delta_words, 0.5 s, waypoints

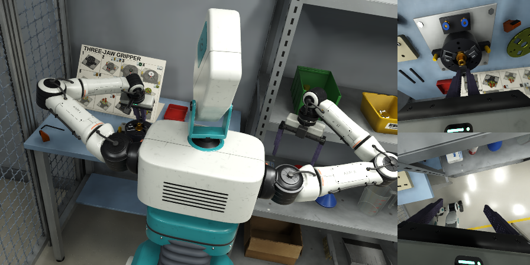R 448 787 997, 0 100 0, 88 0 -47, 128. L -147 863 1276, 7 88 47, -99 0 14, 15. Base. Camera 969, 7 58 81, 99 -12 0

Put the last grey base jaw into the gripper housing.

R right 0 tipaway 0 L down 10 ccw 1 close 15 B500500500
